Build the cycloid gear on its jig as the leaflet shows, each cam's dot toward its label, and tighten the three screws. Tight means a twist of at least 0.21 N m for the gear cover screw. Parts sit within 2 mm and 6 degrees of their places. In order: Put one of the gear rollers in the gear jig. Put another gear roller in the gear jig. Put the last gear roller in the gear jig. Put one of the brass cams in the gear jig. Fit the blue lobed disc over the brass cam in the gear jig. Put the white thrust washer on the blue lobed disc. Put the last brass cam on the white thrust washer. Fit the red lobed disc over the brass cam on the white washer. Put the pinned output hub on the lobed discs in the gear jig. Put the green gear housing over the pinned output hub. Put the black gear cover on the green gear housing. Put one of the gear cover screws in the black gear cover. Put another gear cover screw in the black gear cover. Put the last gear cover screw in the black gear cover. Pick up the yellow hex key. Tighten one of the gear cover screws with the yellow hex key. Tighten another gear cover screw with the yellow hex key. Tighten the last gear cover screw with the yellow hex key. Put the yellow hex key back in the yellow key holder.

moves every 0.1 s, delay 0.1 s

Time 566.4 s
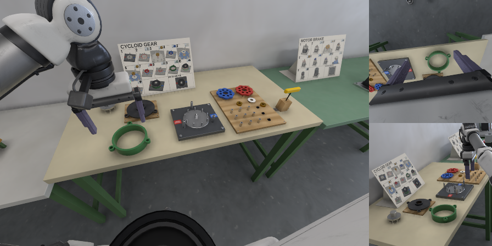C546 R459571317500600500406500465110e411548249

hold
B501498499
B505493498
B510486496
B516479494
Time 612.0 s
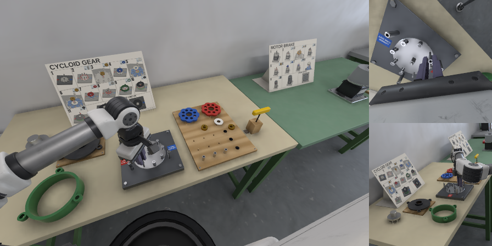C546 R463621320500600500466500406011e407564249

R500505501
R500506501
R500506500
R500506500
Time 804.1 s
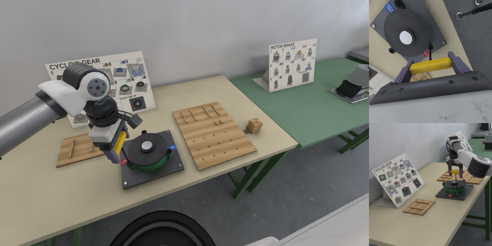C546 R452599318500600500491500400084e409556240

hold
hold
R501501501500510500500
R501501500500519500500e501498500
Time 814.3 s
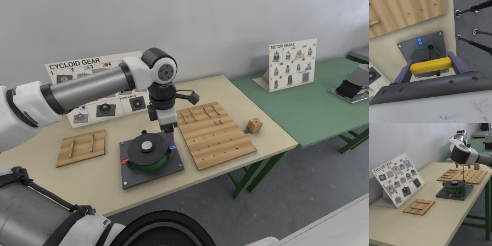C546 R488596331500600500541500409084e417545274

R500500500500441500500e500498499
R500500500500441500500e501497499
R499499500500441500500e500501500
R499500500500441500500e500501500
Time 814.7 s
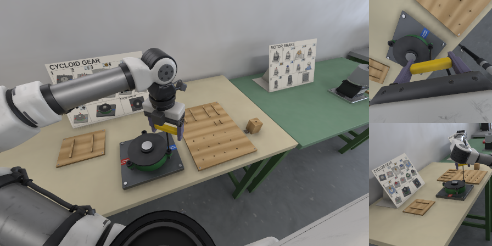C546 R487596331500600500593500462084e417545274

R499500500500441500500e499503501
R500500500500441500500e500499499
R500500500500441501500e500498499
R499500500500440501500e500502501
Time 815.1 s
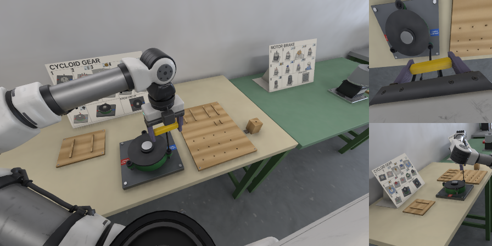C546 R487596331500600500583500556084e417546274

R500501499500441500500e500500499
R500503499500445500500e499502500
R500505499500465500500
R500506500500490500500
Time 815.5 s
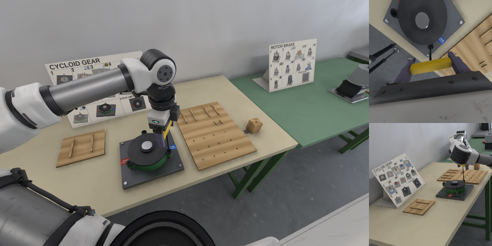C546 R487597330500600500517500599084e416546274

R500504500500521500500e497514506
R500502501500544500500e496518508
R500502501500555500500
R500502501500556499500
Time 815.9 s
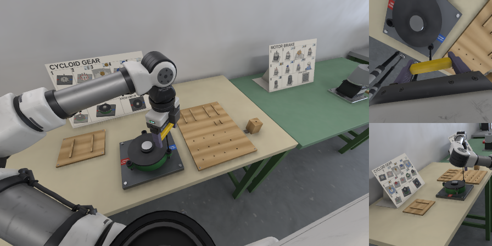C546 R487598331500600500551500586084e416550276

R501502501500557500500e498515507
R501502501500557500500e499508504
R501502501500557499500e500499499
R500502500500557499500e499505500
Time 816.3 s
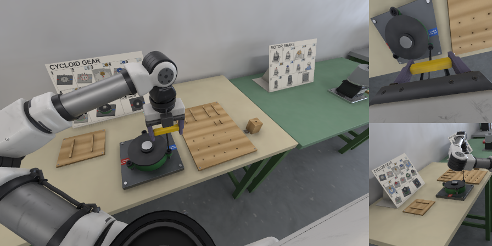C546 R487598331499600500598501521084e415555279

R501502500500557499500e499502499
R501502500500557500500e500501500
R501502500499557499500e500498499
R501502500499557499500e499503500
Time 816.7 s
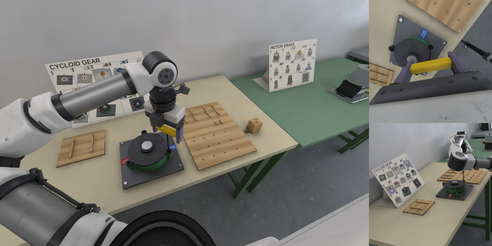C546 R487598331499600500582501442084e415555279

R501502500499557499500e499502500
R501502500500557499500e499500498
R500502499500557499500e499503499
R500502499500557499500e499502498
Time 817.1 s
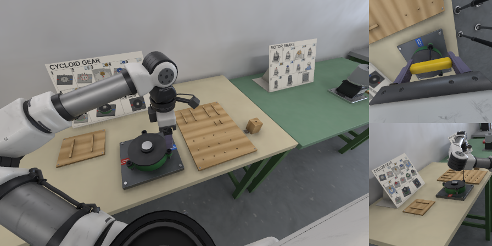C546 R487598331499600500513500401084e415555279

R500502500499557499500e499503500
R500502500499557500500e500498499
R500502499500557500500e499504500
R500502499500557500500e499502499
